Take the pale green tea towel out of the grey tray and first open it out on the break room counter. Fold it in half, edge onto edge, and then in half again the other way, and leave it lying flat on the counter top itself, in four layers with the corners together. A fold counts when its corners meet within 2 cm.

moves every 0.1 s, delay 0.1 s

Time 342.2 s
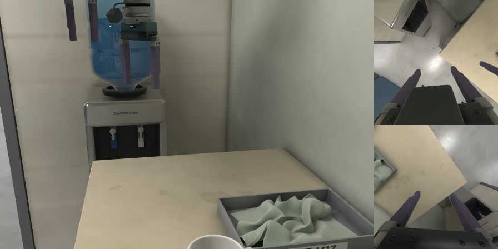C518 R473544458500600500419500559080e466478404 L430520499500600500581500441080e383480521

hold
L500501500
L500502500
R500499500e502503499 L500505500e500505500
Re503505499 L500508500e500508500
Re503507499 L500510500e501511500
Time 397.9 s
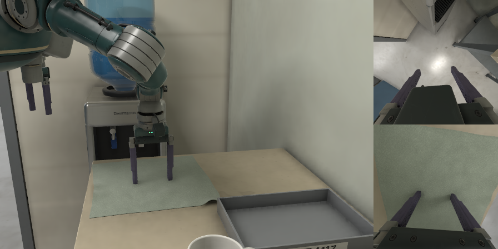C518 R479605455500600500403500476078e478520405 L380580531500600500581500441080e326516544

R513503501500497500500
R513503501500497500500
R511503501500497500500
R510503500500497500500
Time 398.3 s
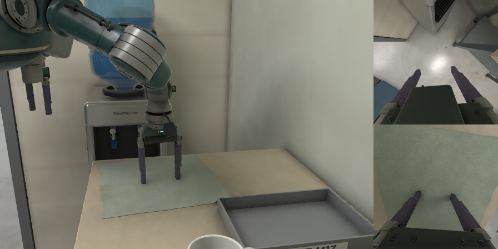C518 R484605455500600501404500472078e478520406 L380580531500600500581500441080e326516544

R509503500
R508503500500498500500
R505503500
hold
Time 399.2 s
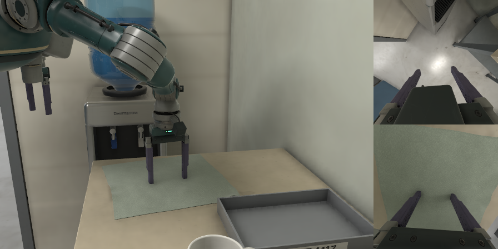C518 R488604456500600501405500469078e479519407 L380580531500600500581500441080e326516544

R496490503
R491493503
R487495503
R485497503
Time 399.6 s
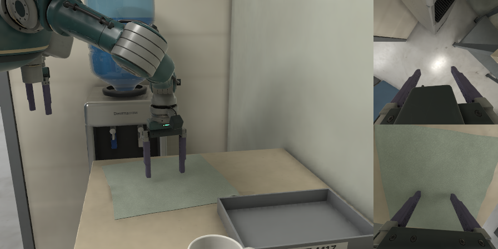C518 R485601457500600501405500469078e479518406 L380580531500600500581500441080e326516544

R485498503
R490499502
hold
L500500500
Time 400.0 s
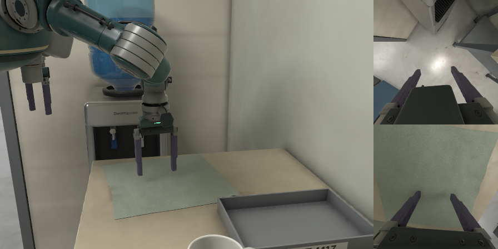C518 R481600458500600501405500469078e479519406 L380580531500600500581500441080e326516544

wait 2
R500503500
R500506500
R499510500
R499511500
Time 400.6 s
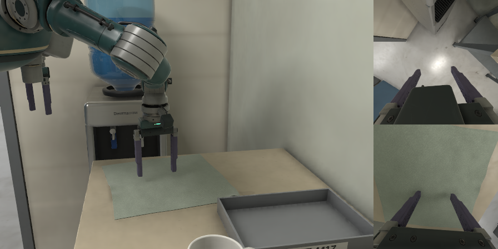C518 R481602458500600501405500469078e478520407 L380580531500600500581500441080e326516544

R499510500
R500508500
R500505500
hold
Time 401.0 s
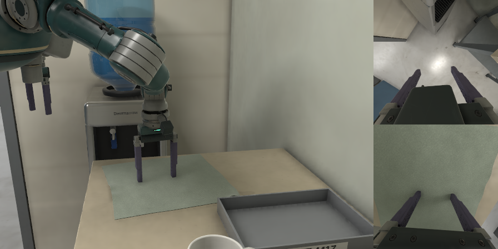C518 R480605458500600501405500469078e478522407 L380580531500600500581500441080e326516544

R497503501500501500500
R493503503
R489503505500502500500
R487503506500503500500
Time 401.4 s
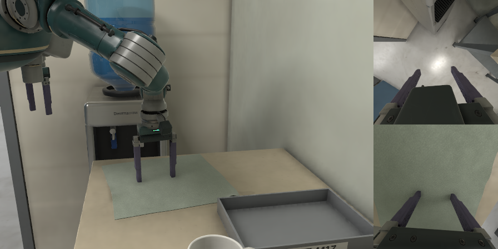C518 R479605459500600500404500470078e477523408 L380580531500600500581500441080e326516544

R486503507500503500500
R485503507500503500500
R484503507500503500500
R483503507500504500500
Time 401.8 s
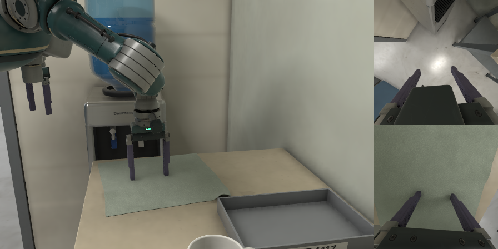C518 R474605461500600500403500474078e476526409 L380580531500600500581500441080e326516544

R483503508500504500500
R483503508500503500500
R483503507501503500500
R484503507501503500500e498507506
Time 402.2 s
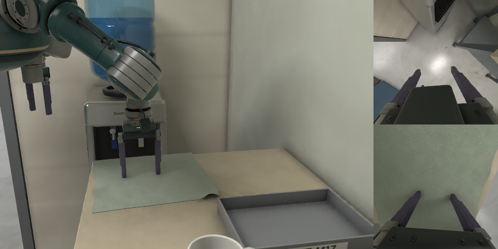C518 R468605464500600500402500479078e475530411 L380580531500600500581500441080e326516544

R485503506500503500500
R486503506500503500500
R487503505500503500500
R489503504
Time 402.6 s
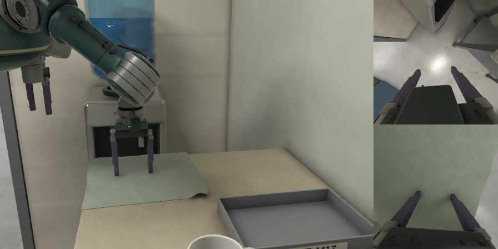C518 R463605466500600500402500483078e474532414 L380580531500600500581500441080e326516544

hold
hold
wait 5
R498503498500501500500
R498503496
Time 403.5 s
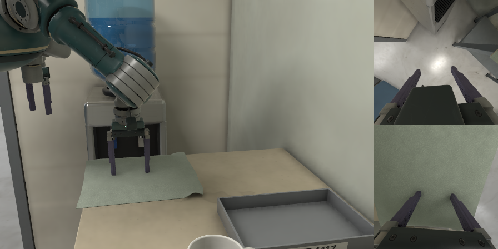C518 R462605467500600500401500484078e474533414 L380580531500600500581500441080e326516544

R498503494500501500500
R498503492500501500500
R499503491
R499503490499501500500
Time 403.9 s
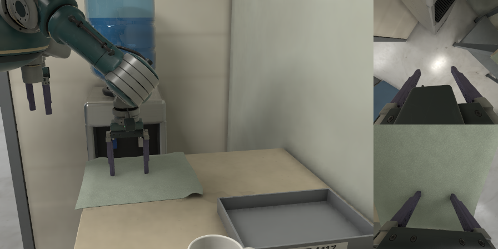C518 R461605465500600501401500485078e474532412 L380580531500600500581500441080e326516544

R500503491499501500500
R499503492
hold
hold
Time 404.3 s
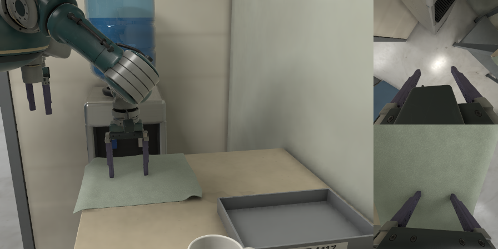C518 R461605463500600500401500485078e474530411 L380580531500600500581500441080e326516544

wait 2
R500503496
R501503494
R502503491
R503503491
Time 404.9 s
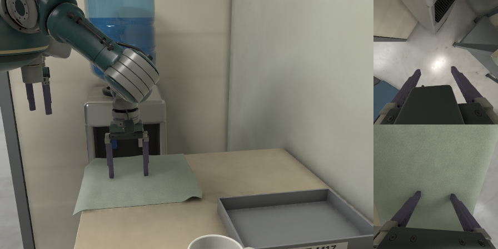C518 R462605462500600501401500485078e475529410 L380580531500600500581500441080e326516544

R503503490
R503503490
R503503491
R502503492
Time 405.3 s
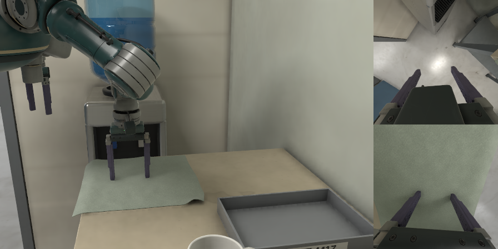C518 R463605459500600501401500485078e475527407 L380580531500600500581500441080e326516544

hold
hold
hold
R500496499
R500487500
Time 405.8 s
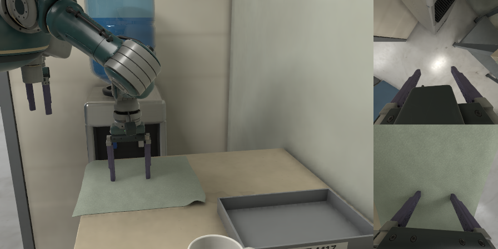C518 R463605458500600500401500485078e476526407 L380580531500600500581500441080e326516544

R500475501
R501470499
R505478494498498497500
R510491490496495494500
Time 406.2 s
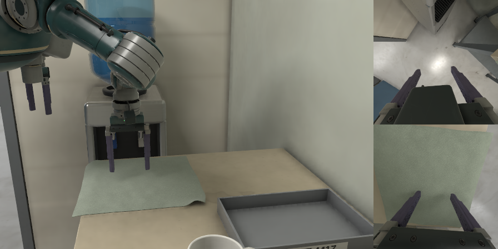C518 R464596458501600500401501485078e478520406 L380580531500600500581500441080e326516544

R512500487495493492500
R513502485494492491500
R513502484494491491500
R513502484493491491500
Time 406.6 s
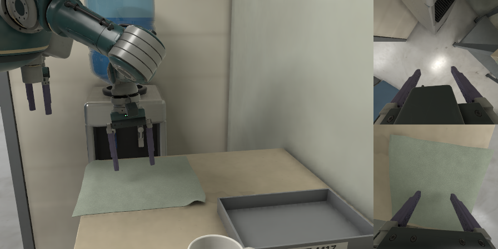C518 R468595452512599494404510476078e478520405 L380580531500600500581500441080e326516544

R513502483493491491500
R513501483493491492500
R513500482492490492500
R513500482492490491500
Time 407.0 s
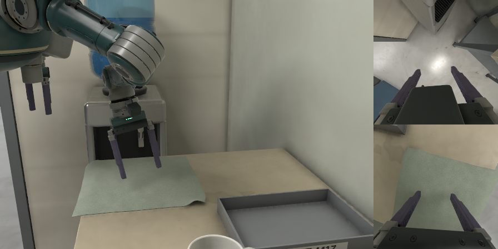C518 R474596445525596487409518462078e478519405 L380580531500600500581500441080e326516544

R512500483492490491500
R511499483491489492500
R511498483490489492500
R511498482490488492500
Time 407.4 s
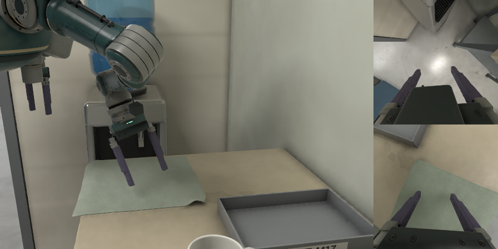C518 R478595438538590480418522447078e477520404 L380580531500600500581500441080e326516544

R511498482490488492500
R511497482490488492500
R510496483489487492500
R509496483489487492500
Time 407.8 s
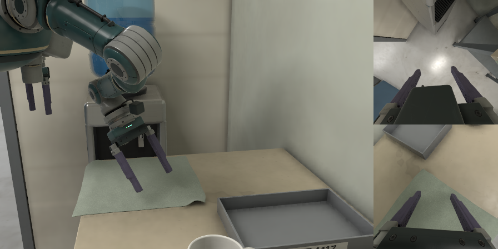C518 R483594431551582476431522431078e476520403 L380580531500600500581500441080e326516544

R508496484489487493500
R507496485489487493497
R507495485488486493500
R506495486488485493507
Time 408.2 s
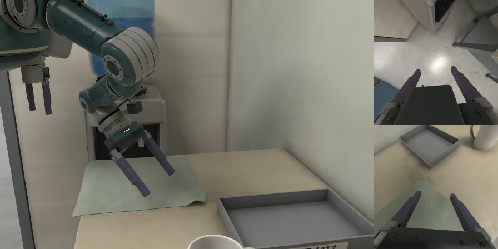C518 R486593425564573474448516416076e475521401 L380580531500600500581500441080e326516544

R506494487488485493500
R505494487488486493500
R504495488488486494500
R504495490488485494500
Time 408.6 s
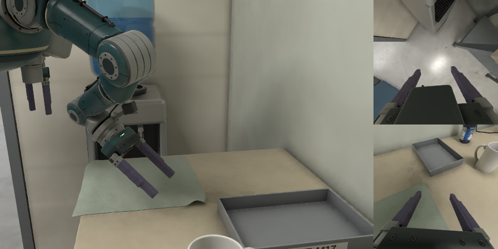C518 R488590420575562477467505406075e474521400 L380580531500600500581500441080e326516544

R503494491487484494503
R501494492488484494500
R500495492488484494495 L503501497499499499500
R499495493488484494500 L506503494497499498500
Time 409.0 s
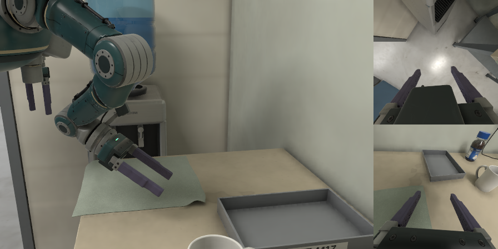C518 R489588416584552485488490401078e472522398 L380580531500600500581500441080e326516544

R498496494487484495500 L509504492496498497500
R497496495488484495504 L510505492496497496500
R496497496488484495500 L510505491496497496500
R495497497489484495500 L511505490495497495500
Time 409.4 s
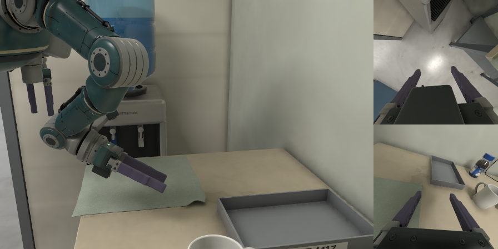C518 R488586414590544496509474404072e470523397 L383581528505600495583493444080e327518543

R493498498489484495500 L512506489495497495500
R492498498489483495500 L513506488494496495497
R491498499489483495500 L513507487494496494500
R489499500490483496503 L514507488494496494496
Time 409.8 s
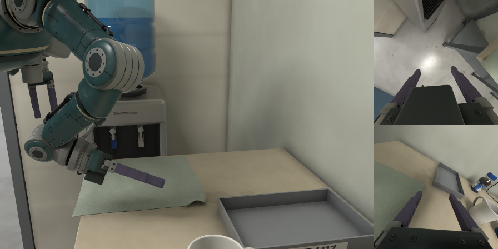C518 R485585413592539511528458414072e468524395 L388584523511599488585484449080e327520543

R487500500490483496500 L514507487494496494500
R487501500490483496500e493502493 L516506487493496494500
R486501500491483496500e491500491 L515506486493496494500
R485501500492483497503e491500491 L515507486493496493500
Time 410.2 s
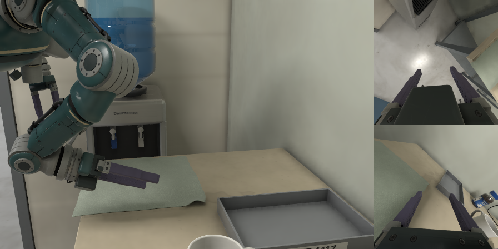C518 R480585413589536527544445429075e466525393 L394587518520596480585473456076e328524542

R483501500492483497494e491500492 L516507486493496493503
R482502500492483497500e491500492 L516508486493495493497
R481502500493483497500e491500492 L517507486493495493500
R481503500493483497500e491500493 L516507485492495493496
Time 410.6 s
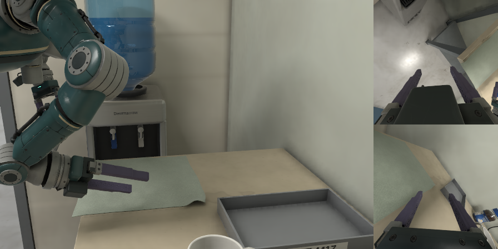C518 R473586413582536544556436448069e462525390 L400589513530591472585461464078e328527540

R479503500494483497500e491499493 L517507486492496493500
R478502499494483497500e491498493 L516507486493496493492
R477503498495483498500e491499493 L515507485493495494500
R477503498495483498503e491499493 L516506485493495494500
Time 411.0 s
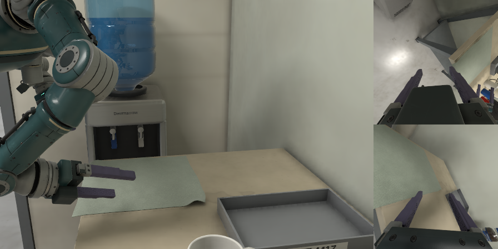C518 R465587413571537559563430468069e458524387 L407592507540585465583450474071e329531537

R476503498496484498500 L516506487493495493500
R475502498496484498500 L516507487493496493500
R475502497497484499497 L515507487493496494500
R476502496497484499495 L515506487493496494497
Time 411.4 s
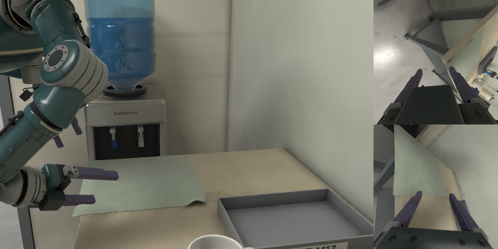C518 R455588412558539572566426487072e455525385 L413595501550577460579441485071e331536535

R475502495498485500500 L514505488493496494507
R474502495499485500494 L513505488494496494500
R475502495499485500500 L513505489494496494500
R476504495499486500500 L513506489494496495500
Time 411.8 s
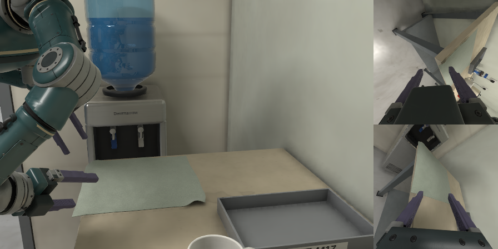C518 R445589410541541581567426503066e452526384 L419597496558569456575434495068e332540531

R485508496 L512505490495496495500
R494513498500497500500 L512504490495497495500e506506495
R500518500 L511504491495497496500e506505496
R501521501 L510504492496497496503
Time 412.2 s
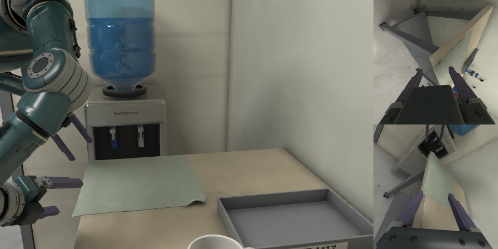C518 R439592409533541585566426510066e448529385 L424599492564561454570429504068e335543529

R500520501 L508504492496497496500
R500518500 L506503494497498497495
R500511500 L504502497
L502501499499499500500
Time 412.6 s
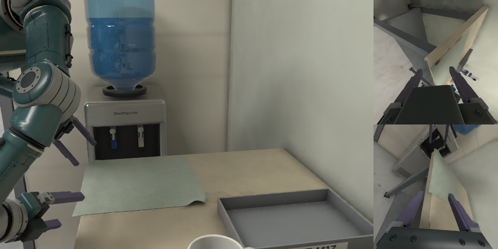C518 R440600409533541585566426510066e443534386 L427601489569556453566426509071e336545527

L500500500500499500505
L500500500
L500500500500500500500
hold
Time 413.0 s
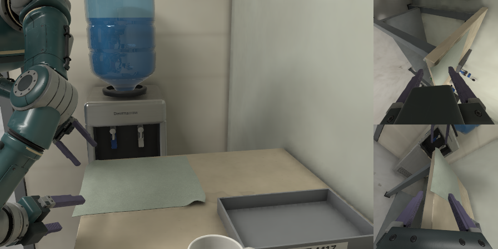C518 R440600409533541585566426510066e443534386 L427601489569555454566426510066e336545527

hold
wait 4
R502504502 L502504499
R504508505 L504508497
R505510507 L505509496
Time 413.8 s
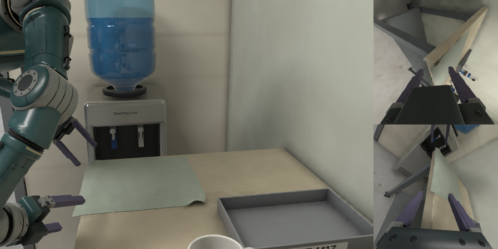C518 R440601410533541585566426510066e443535387 L428602489569555453566426510066e337546526

R505508508 L505508496
R505506509 L506506497
R505505510500500500503 L508504496500500500503
R505503510 L508503496
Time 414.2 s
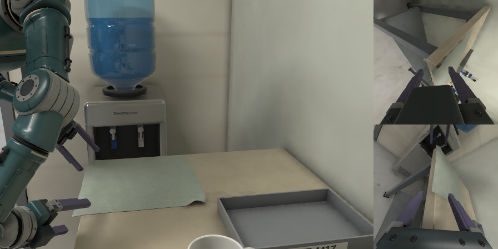C518 R442604413533541585566426510066e444536388 L430605487569555453566426510066e340547524

R505503511500500500496 L509503495500500500496
R506502513 L510502495
R506502513500500500488 L510501494500500500485
R503500508
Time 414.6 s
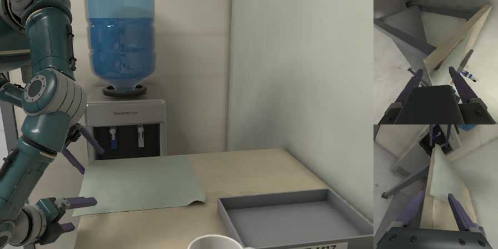C518 R444605418533541585566426510057e448535389 L434606485569555453566426510064e343549523

R499498503500499500492 L500499498500500500486
R497497500 L497498500
R497498499500500500492 L497498500500500500492
R497498499 L497498500
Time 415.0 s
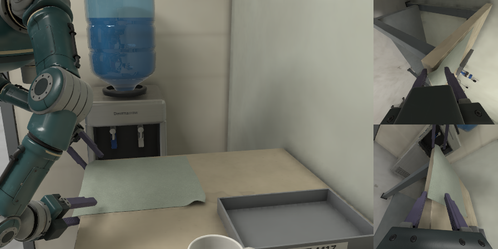C518 R444605419533541585566426511042e449535389 L434605484569555453566426510041e343549523

R497498499500500500492 L497498499500500500492
R497499500 L497498499
R497499500500500500492 L498499499500500500493
R497499500 L497500500
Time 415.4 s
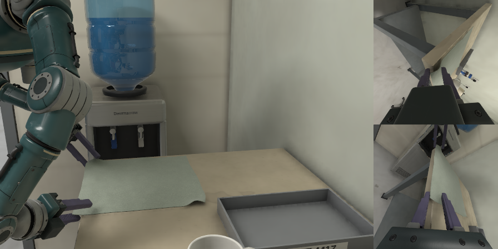C518 R443604419533541585566426511026e448535389 L433604484569555453566426510025e342549523

R498499499500500500493 L497500500500500500490
R497500499 L497500499500500500490
R498500499500500500493 L498499499500500500495
R497500499 L497500499
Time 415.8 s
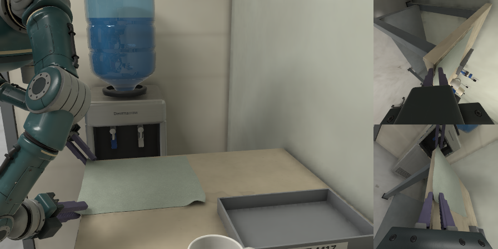C518 R442604419533541585566426511011e448535388 L432604484569555453566426510012e341549523

R498500500500500500493 L497501500500500500488
R497501500 L497501499
R496503499 L496502500
hold
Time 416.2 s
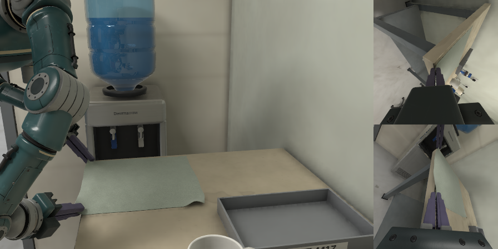C518 R441604419533541585566425510002e447535388 L431604484570555453566425511002e340548523

hold
L497504500
hold
hold
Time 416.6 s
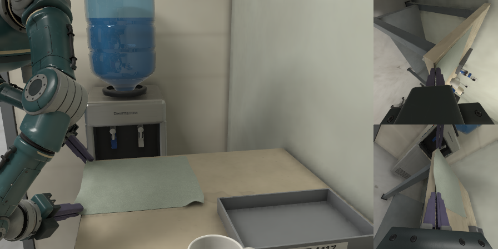C518 R441604418533540585566425510002e446535388 L431604484570554453565425511002e339548523

R498498501498500504500 L497499500499501506500
R497494502498500507500 L497494501498501511500
R498488503498500509500 L499489503498500514500
R500486503499500509500 L501486504498500514500
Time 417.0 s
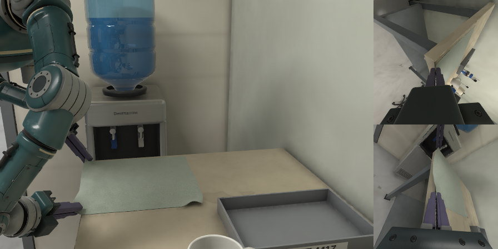C518 R440602419531544584570429511002e451532388 L430602484564560452572432511002e341548524

R500484504499500510500 L501484504498500515500
R499484504499499510500 L500484504498500515500
R499483504499499511500 L499483504497500515500
R500483504499500511500 L499483503497500515500
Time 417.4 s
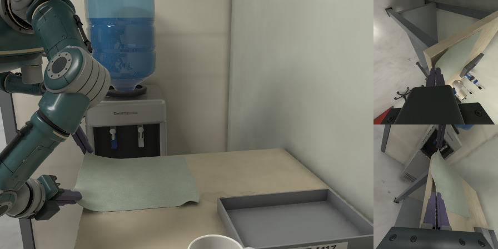C518 R440596420524550583579440513002e459524388 L430596486551570451584448513002e347546528

R500482504499500511500 L500482503497500516500
R499482504499500511500 L500482503498500515500
R499482504499500510500 L500482503498501514500
R499482505498500510500 L499481503498501513500
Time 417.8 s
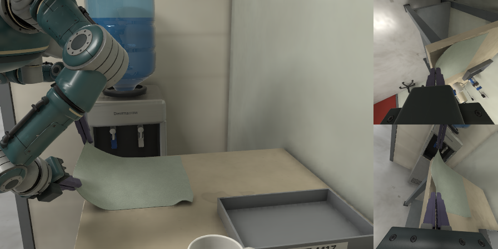C518 R440589422517554582587453514002e466516389 L430589487536578448593467515002e356542531

R500481504498499510500 L500481503498500511500
R500481503499500510500 L500481503498500510500e518487508
R500481503499500510500 L500481503498500510500
R499480504499500510500 L500480503498500509500
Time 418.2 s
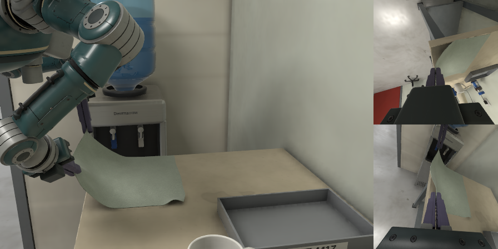C518 R440581423509558581593466515002e472507392 L430581488523581446597482515002e363537534

R500480504499500509500 L500479503498500508500
R500479504499500509500 L500480503499500508500
R501480504500500508500 L500481503499500508500
R501482503500500508500 L501482503499500507500
